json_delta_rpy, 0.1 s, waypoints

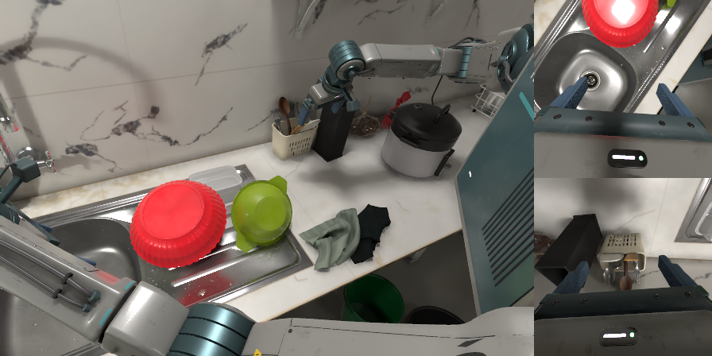R 412 -500 1031, 19 -31 -93, 65 75 -11, 110. L 733 125 1031, -12 -46 -88, -97 26 0, 110. Camera 344 347 1523, 17 -72 -67, -95 -31 9

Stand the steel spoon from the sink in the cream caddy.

{"right": {"position": {"x": -1.4, "y": 0.8, "z": -0.5}, "rotation": {"roll": 0.0, "pitch": 0.3, "yaw": 0.0}}, "left": {"position": {"x": 0.0, "y": -0.8, "z": -0.1}, "rotation": {"roll": 0.3, "pitch": 0.2, "yaw": -0.5}}}
